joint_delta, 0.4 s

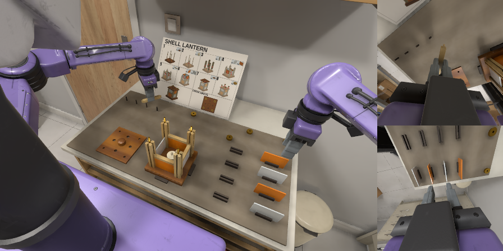R joints 139 59 60 107 -25 -118 -7, 455 -275 216, 0 0 -100, 100 0 0, 32. L joints 121 43 60 85 -39 -99 25, 574 255 136, 5 2 -100, -65 -75 -5, 11. Torso joints 724. Base. Camera 39 -136 626, 65 26 -71, 40 -92 3

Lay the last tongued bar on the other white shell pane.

R501500500500500500500500 L634495468647604473792489 B500500500
